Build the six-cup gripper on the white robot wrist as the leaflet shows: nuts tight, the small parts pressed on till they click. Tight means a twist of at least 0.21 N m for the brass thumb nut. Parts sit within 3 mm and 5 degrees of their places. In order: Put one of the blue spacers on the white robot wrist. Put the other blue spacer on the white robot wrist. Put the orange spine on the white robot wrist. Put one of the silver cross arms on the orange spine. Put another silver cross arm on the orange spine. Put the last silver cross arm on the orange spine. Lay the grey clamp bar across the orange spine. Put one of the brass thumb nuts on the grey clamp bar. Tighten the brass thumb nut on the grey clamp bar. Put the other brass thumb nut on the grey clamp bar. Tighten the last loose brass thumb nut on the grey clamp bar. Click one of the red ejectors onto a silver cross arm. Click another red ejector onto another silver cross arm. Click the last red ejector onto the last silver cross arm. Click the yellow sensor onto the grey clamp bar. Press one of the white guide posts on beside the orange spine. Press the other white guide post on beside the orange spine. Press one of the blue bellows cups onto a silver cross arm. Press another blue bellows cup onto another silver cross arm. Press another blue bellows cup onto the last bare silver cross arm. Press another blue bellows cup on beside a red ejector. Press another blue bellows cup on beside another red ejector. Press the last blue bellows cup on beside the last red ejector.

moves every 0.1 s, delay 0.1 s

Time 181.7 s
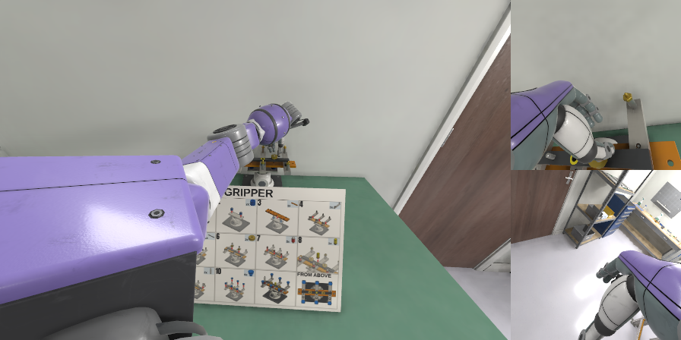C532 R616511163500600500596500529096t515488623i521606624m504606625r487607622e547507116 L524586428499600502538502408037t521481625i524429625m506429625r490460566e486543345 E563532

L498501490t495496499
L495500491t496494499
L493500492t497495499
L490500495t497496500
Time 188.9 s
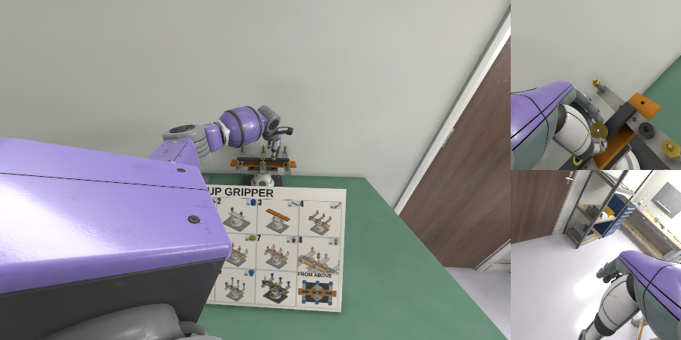C532 R616511163500600500596500529096t515488623i521606624m504606625r487607622e548507116 L522588421501600502464502407019t515469624i524434625m506435625r490459558e461543344 E563532

L501499500r500499499
Lt504467485r500499499
L501499500
L501499500499505500500
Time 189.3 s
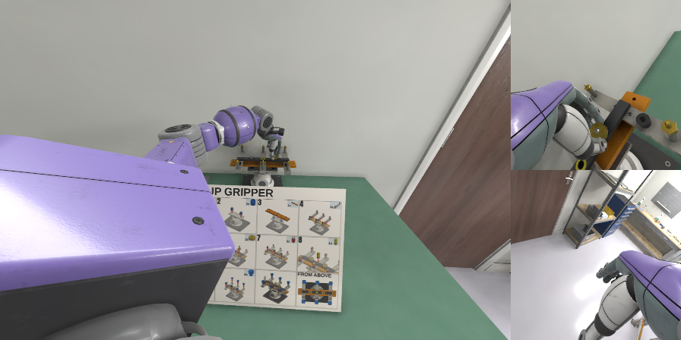C532 R616511163500600500596500529096t515488623i521606624m504606625r487607622e548507116 L522588421501600503451503413019t514469624i524435625m505436625r490458556e458542344 E563532

L501499500499519500500
L501500500500532500500e509500502
L500500501500539500500
L501499501500536500500
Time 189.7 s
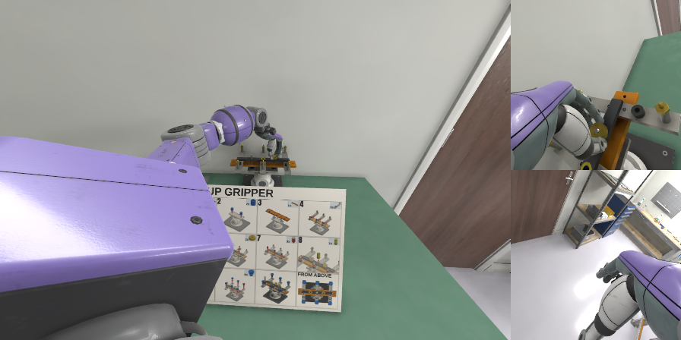C532 R616511163500600500596500529096t515488623i521606624m504606625r487607622e548507116 L522588421502600501427502432018t515469624i524434625m505436625r490458556e460543344 E563532

L501499500500522500500
hold
L501500499500501500500
hold
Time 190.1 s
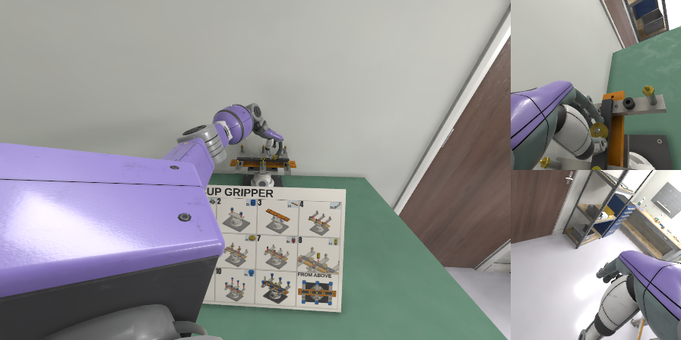C532 R616511163500600500596500529096t515488623i521606624m504606625r487607622e548507116 L522588422503600501411503454018t515469624i524434625m505436625r490458556e469544345 E563532

hold
L502500499500498500500t502478492i498511497m500510496
L502500499500496500500t500495498i500503499m500502499
L501500499500493501500t500501500i500499500m500499500
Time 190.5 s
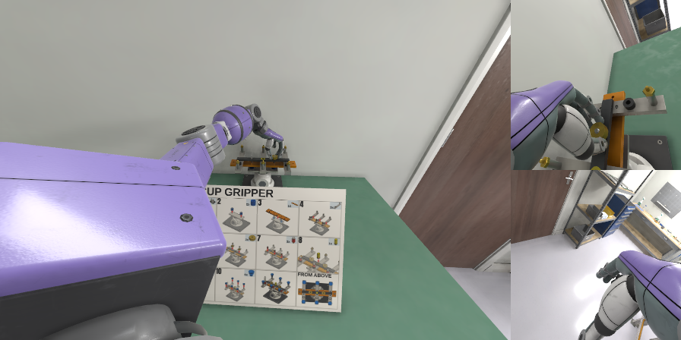C532 R616511163500600500596500529096t515488623i521606624m504606625r487607622e548507116 L522588422503600501412503452019t515469624i524434625m505436625r490458556e468544345 E563532

L501500499500489501500i500498500m500498500
L500500499500478501500t501500500i500497500m500498500
L500500499500466500500t501501500i500497500m500498500
L500500499500459500500t501506500i500495500m500495500r500501502
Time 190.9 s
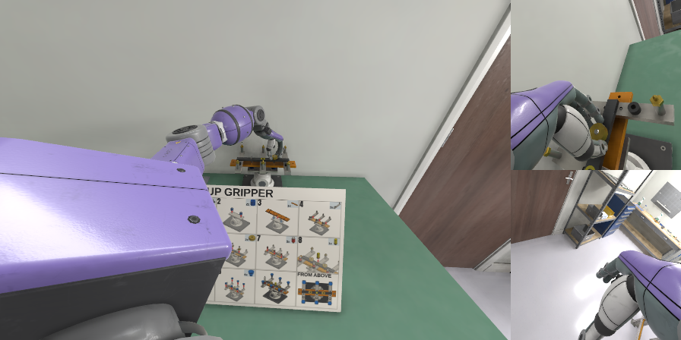C532 R616511163500600500596500529096t515488623i521606624m504606625r487607622e548507116 L522588421502600502426502433024t514472624i524432625m505434625r490458556e463543345 E563532

L501500499500456500500t501507500i499497500m501496500r500501505
L501500500500455500500t501504500i499499500r500501505
L500500500500454500500t500501500r500501506e521501504
L501500500500452500500r500501505
